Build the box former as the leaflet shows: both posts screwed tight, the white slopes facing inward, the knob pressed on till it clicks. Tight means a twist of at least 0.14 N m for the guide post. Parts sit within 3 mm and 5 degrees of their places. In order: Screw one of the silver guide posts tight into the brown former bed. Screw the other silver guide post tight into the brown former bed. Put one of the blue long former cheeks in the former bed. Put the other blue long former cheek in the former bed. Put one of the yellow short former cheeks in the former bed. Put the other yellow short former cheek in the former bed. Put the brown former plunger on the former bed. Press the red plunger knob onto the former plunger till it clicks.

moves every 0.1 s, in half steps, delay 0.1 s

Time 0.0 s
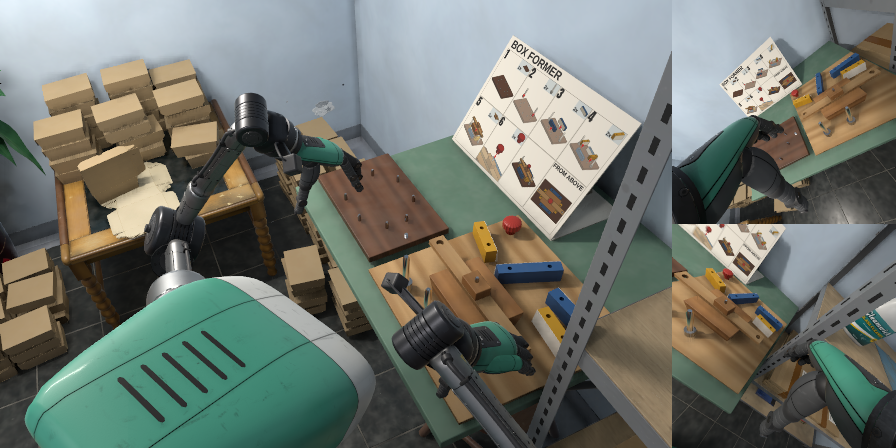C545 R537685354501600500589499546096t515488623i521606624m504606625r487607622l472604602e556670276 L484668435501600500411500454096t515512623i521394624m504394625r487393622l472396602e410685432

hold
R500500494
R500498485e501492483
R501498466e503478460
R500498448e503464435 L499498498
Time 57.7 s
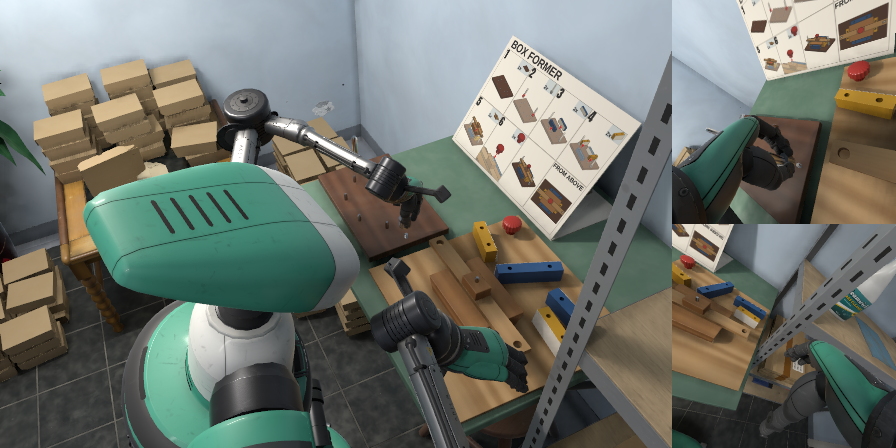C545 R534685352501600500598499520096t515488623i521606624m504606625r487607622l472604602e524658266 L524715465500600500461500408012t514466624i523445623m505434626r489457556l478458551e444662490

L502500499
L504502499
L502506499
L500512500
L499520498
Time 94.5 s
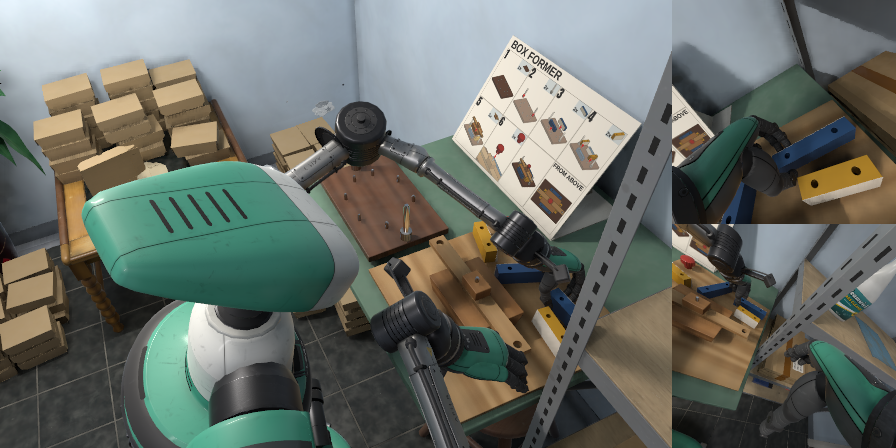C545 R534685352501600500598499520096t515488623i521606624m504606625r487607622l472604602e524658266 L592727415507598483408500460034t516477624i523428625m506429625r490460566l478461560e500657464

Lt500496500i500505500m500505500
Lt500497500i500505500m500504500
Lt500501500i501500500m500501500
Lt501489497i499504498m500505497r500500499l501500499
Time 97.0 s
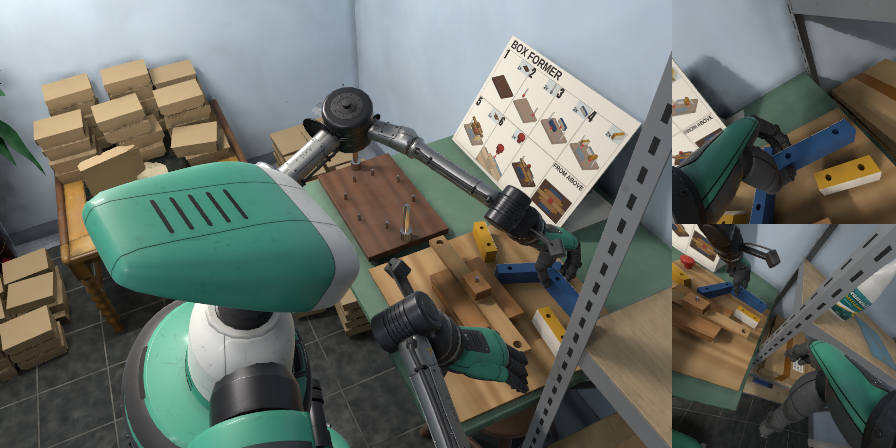C545 R534685352501600500598499520096t515488623i521606624m504606625r487607622l472604602e524658266 L587714420507598484408500460021t515471624i524436625m507436625r490457556l478458551e493651469

L406458580
L400464586t501481494i499509497m500510496
L398466587498502501500t501482495
L397468585i499509498
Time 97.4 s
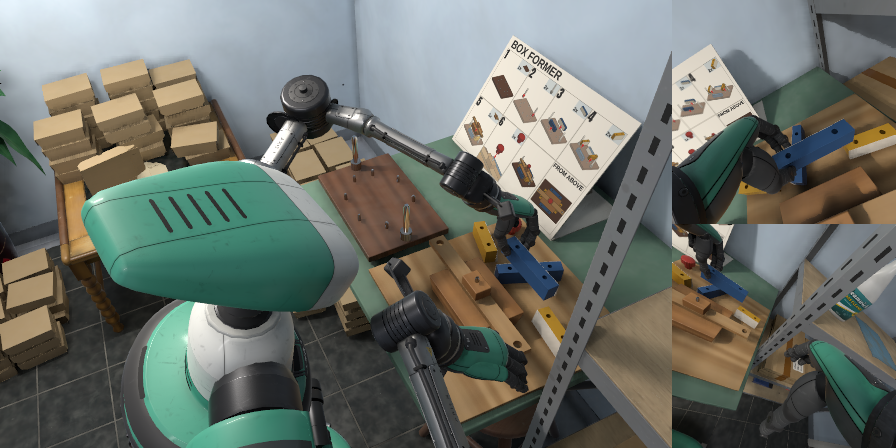C545 R534685352501600500598500520096t515488623i521606624m504606625r487607622l472604602e524658266 L569706435509598483408501461021t515471624i524436625m506436625r490457556l478458551e472652483

L397468583498502501500
L397468583498502501500i499508498m499509497
L395468585t501483495
L397468585498502501500t501484495i499507498m499508497
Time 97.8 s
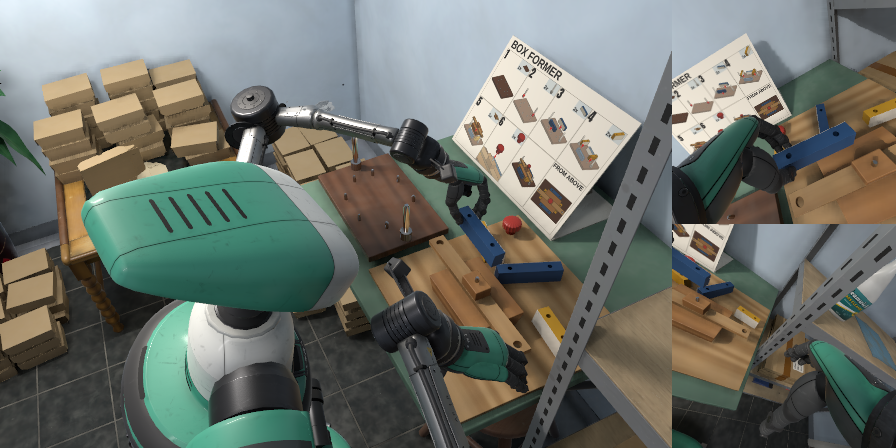C545 R534685352501600500598500520096t515488623i521606624m504606625r487607622l472604602e524658266 L549699452510598481408502461021t515472624i524436625m507436625r490457556l478458551e445663490

L398470587t501485496
L398474587499502502500i499506498e409580473
L396482587499502502500e417572465
L396492587496504501500
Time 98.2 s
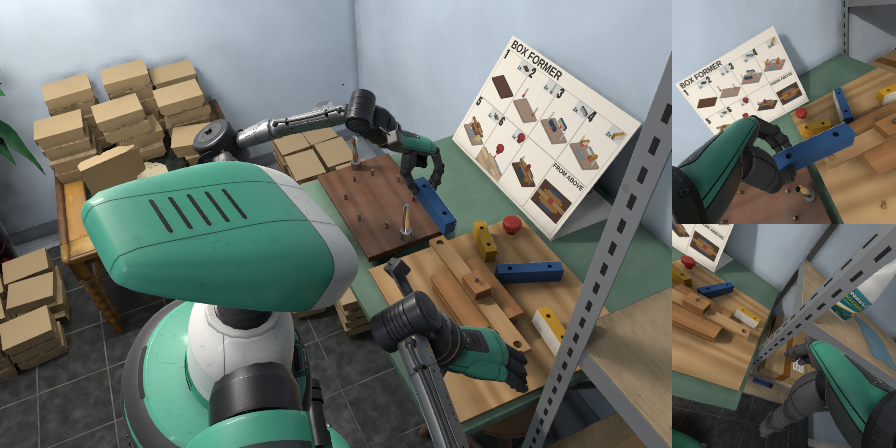C545 R534685352501600500598499520096t515488623i521606624m504606625r487607622l472604602e524658266 L528693469510597480407502462021t515472624i524436625m506436625r490457556l478458551e424680487

L397504585
L400526582
L405546576t501484495i499507498
L412564572498502501500e446546440
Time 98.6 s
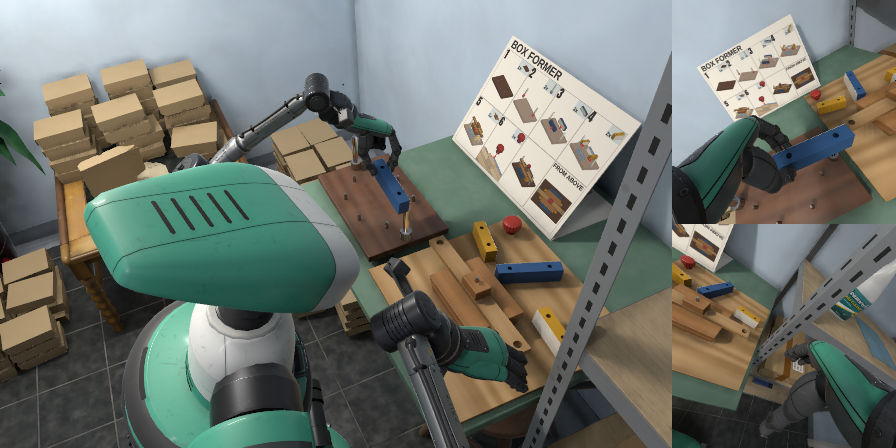C545 R534685352501600500598499520096t515488623i521606624m504606625r487607622l472604602e524658266 L508695486510597478407502464021t515472624i524436625m506436625r490457556l478458551e410694478

L424574563
L437574551t501483495i499508498
L454566536t502482495m500509497
L471550523
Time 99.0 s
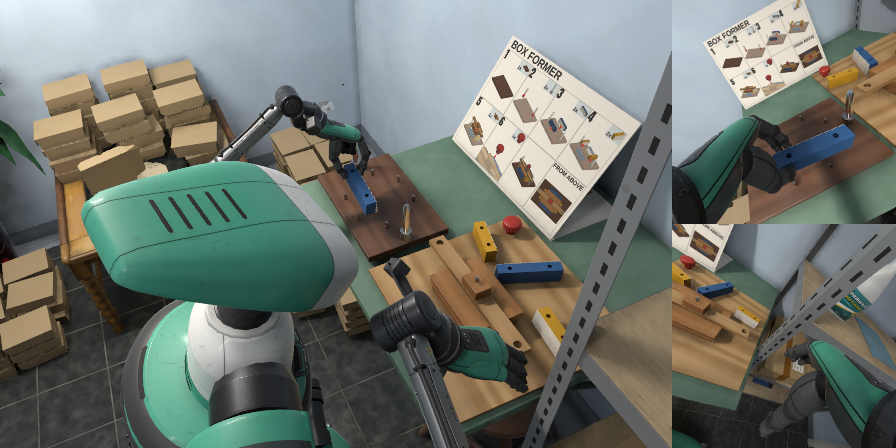C545 R534685352501600500598499520096t515488623i521606624m504606625r487607622l472604602e524658266 L494707498510597477407502464021t515472624i524436625m506436625r490457556l478458551e400703467

L485530513
L495514504t501484495
L498506501
Lt501485496i498507498m500508497
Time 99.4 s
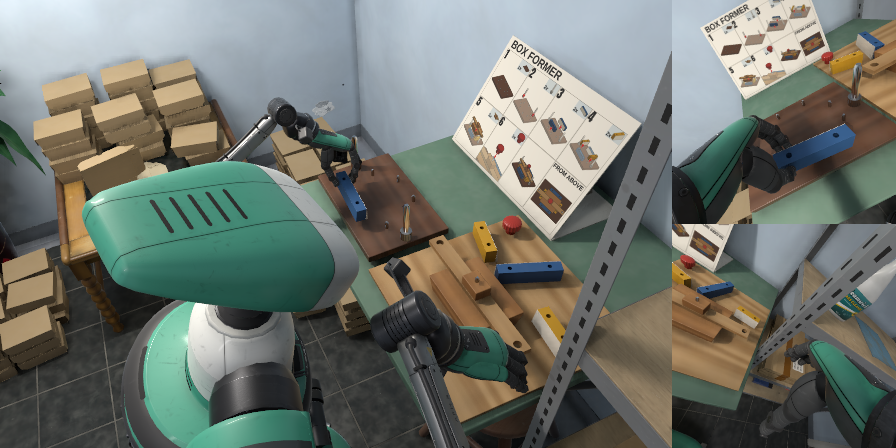C545 R534685352501600500598499520096t515488623i521606624m504606625r487607622l472604602e524658266 L489716502510597477407501464021t515471624i524436625m506435625r490457556l478458551e398705463

hold
Lt501486496
Lm499507497
hold
L500500500493498496500
L500502500487494491500
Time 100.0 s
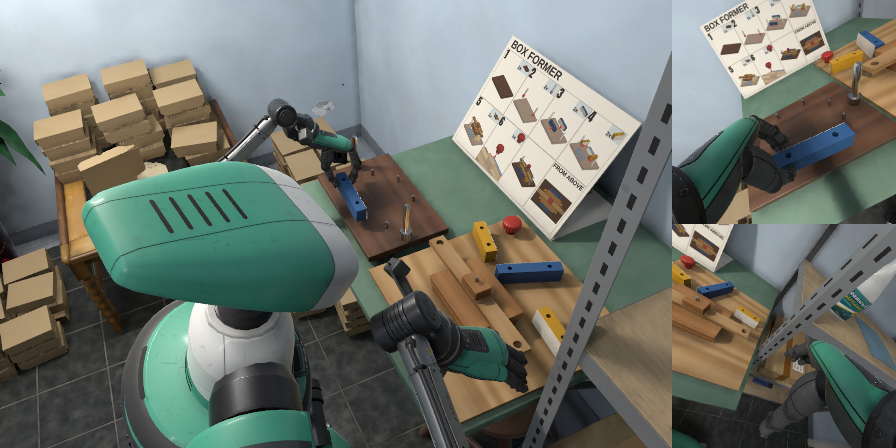C545 R534685352501600500598499520096t515488623i521606624m504606625r487607622l472604602e524658266 L489716502510597477407501464021t515472624i523436625m506436625r490457556l478458551e398705463

L500506500
L499508498495498497500t502484495m500508497
L498512499
L498518501
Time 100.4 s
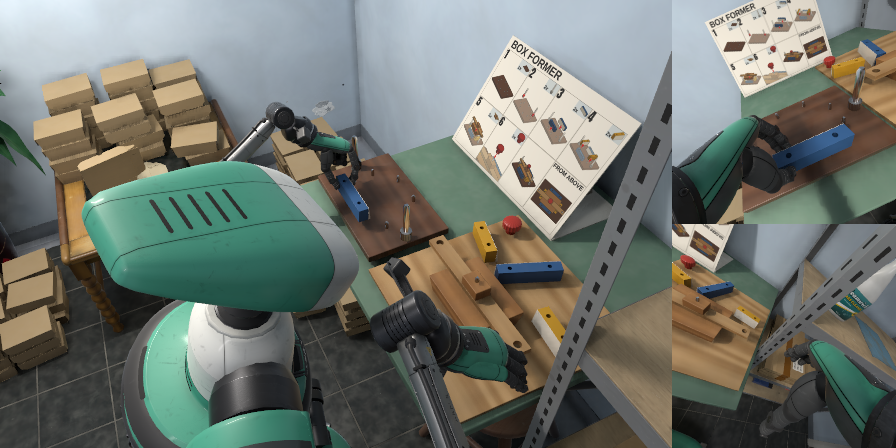C545 R534685352501600500598499520096t515488623i521606624m504606625r487607622l472604602e524658266 L489718502514595471408502462021t515471624i523436625m506436625r490457556l478458551e398707461

L500522500
L500524500t501484495i500508497
L498518501m500509497
L498512501t501483495
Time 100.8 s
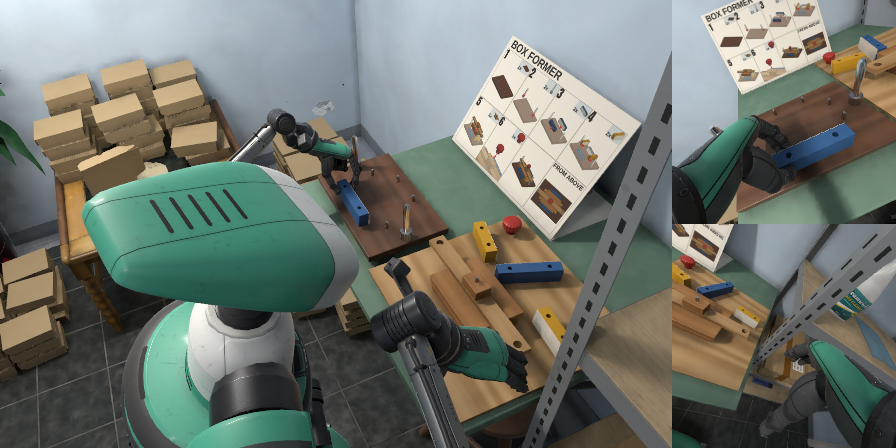C545 R534685352501600500598499520096t515488623i521606624m504606625r487607622l472604602e524658266 L489722502514595471408502462021t515471624i524436625m506435625r490457556l478458551e398708460

Lt501482495i499509498
Lt501481494m499510496
hold
Lt501482494i498509497
Lt501483495m500509497
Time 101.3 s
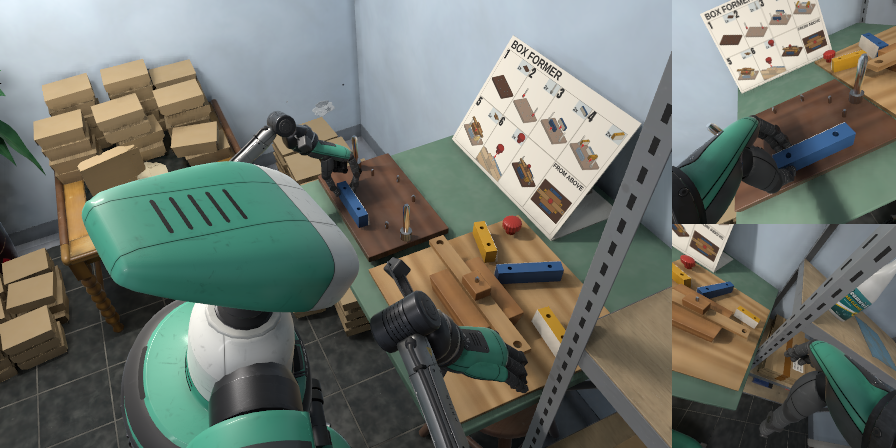C545 R534685352501600500598499520096t515488623i521606624m504606625r487607622l472604602e524658266 L489723502514595471408502462021t515471624i524436625m506435625r490457556l478458551e398709459

Lt501484496i498508498e503510497
Lt501484495e521532494
Le537552490
Le547558489
Lt501486496i499507498m499508497e551554488
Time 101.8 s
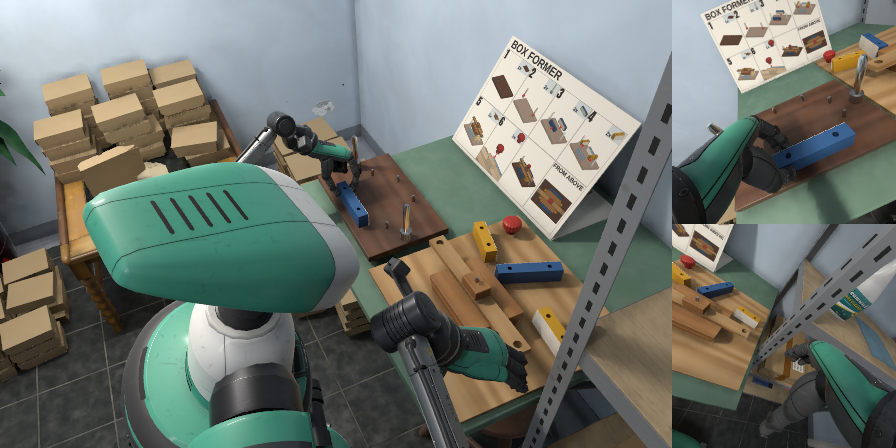C545 R534685352501600500598499520096t515488623i521606624m504606625r487607622l472604602e524658266 L489723502515595471408503462021t514471624i523436625m507435626r490457556l478458551e401714458

Le556552486
Le559548488
Lm500508497e561544487
L500502500e547532491
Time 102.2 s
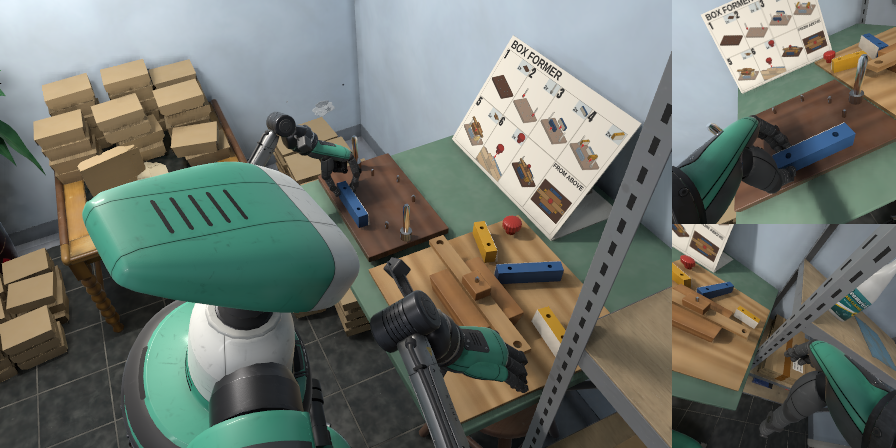C545 R534685352501600500598499520096t515488623i521606624m504606625r487607622l472604602e524658266 L489723502515595471408503462021t514471624i523436625m506435626r490457556l478458551e413725455

Le526516495
hold
hold
hold
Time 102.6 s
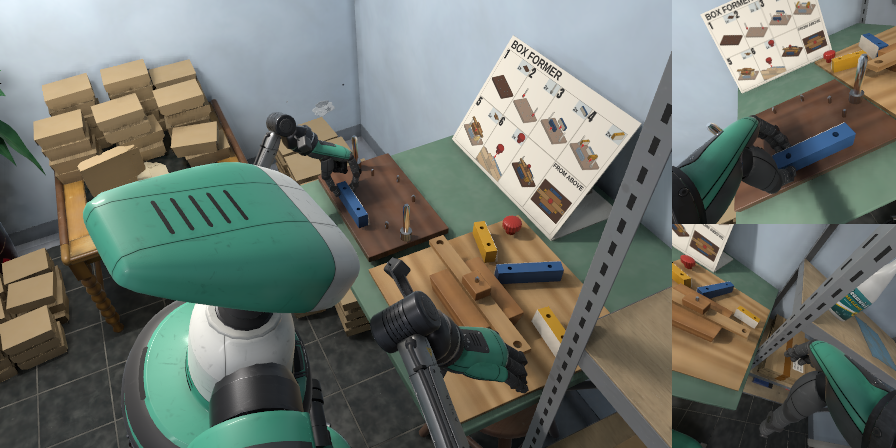C545 R534685352501600500598499520096t515488623i521606624m504606625r487607622l472604602e524658266 L489723502515595471408503462021t514472624i523436625m506435625r490457556l478458551e419729454

Lt501489497i500505498m500506498
L500500500t500497500i500501500m500502500
Lt500501500i500499500m500499500
Lt500501500i499498500m500498500
Lt500501500i500498500m500498500
Lt500502500i500497500m500498500
Lt500505500i500495500m500494500r500501502l500501501
L500498500i500495500m500495500r500501504l500501504
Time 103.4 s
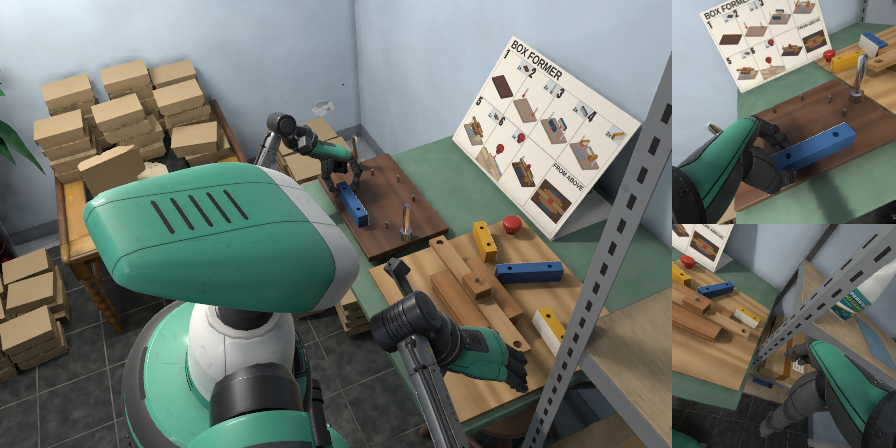C545 R534685352501600500598499520096t515488623i521606624m504606625r487607622l472604602e524658266 L489724502514595471408502462028t514475624i523432625m507432626r490457556l478458551e419729455

Lt501503500r500502507l500501503
Li501499500r500501506l501501505
Ll500500503
Lr500500502l500500503
